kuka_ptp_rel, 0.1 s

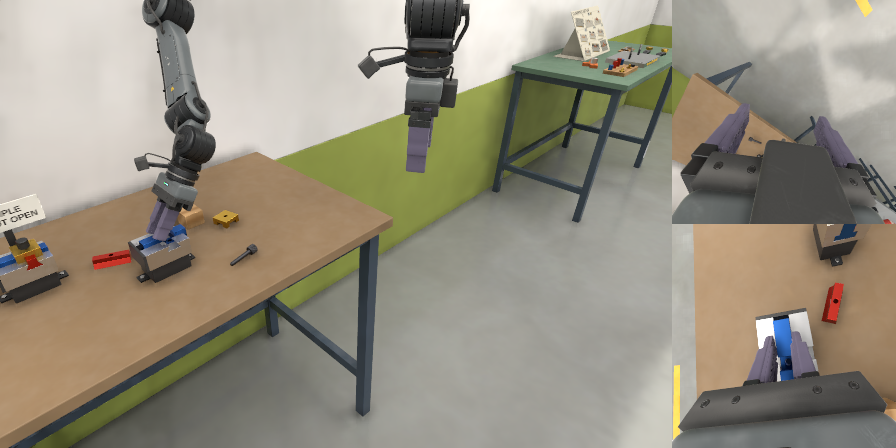R joints 25 26 -65 58 3 -51 -85, 532 -304 101, 47 -35 -81, -59 -81 0, 23. L joints 30 0 0 75 -1 -105 86, 593 243 353, 0 0 -100, 100 -8 0, 94. Torso joints 786. Base. Camera 1291 230 644, -83 -15 -53, -17 99 -1

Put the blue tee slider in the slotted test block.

R: PTP_REL {A1 0.24, A2 -0.08, A3 0.20, A4 -0.60, A5 -0.32, A6 0.43, A7 -0.03}
R: GRIP(0.0)
